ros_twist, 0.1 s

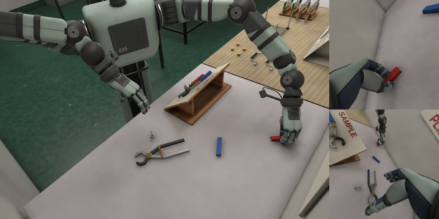R 398 -84 180, 0 0 -100, 76 64 0, 81, tips 13 -10 103, 18 89 104, 3 89 105, -11 90 102. L 642 355 14, 4 -2 -100, -88 48 -5, 13, tips 13 -25 105, 20 -51 106, 6 -51 106, -8 -34 56. Base. Camera 966 -157 675, -69 21 -69, 39 92 -11

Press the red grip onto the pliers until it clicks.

right_twist: {linear: {x: 0.000, y: 0.000, z: 0.000}, angular: {x: 0.00, y: 0.00, z: 0.00}}
right_gripper: {position: 0.081}
right_thumb: {thumb_x: 0.000, thumb_y: 0.000, thumb_z: 0.000}
right_index: {index_x: 0.000, index_y: 0.000, index_z: 0.000}
right_middle: {middle_x: 0.000, middle_y: 0.000, middle_z: 0.000}
right_ring: {ring_x: 0.000, ring_y: 0.000, ring_z: 0.000}
left_twist: {linear: {x: 0.001, y: 0.002, z: 0.055}, angular: {x: 0.00, y: 0.00, z: 0.00}}
left_gripper: {position: 0.000}
left_thumb: {thumb_x: 0.010, thumb_y: -0.077, thumb_z: -0.028}
left_index: {index_x: 0.000, index_y: 0.044, index_z: -0.008}
left_middle: {middle_x: 0.000, middle_y: 0.032, middle_z: -0.008}
left_ring: {ring_x: 0.000, ring_y: -0.001, ring_z: -0.024}
cmd_vel: {linear: {x: 0.000, y: 0.000}, angular: {z: 0.00}}
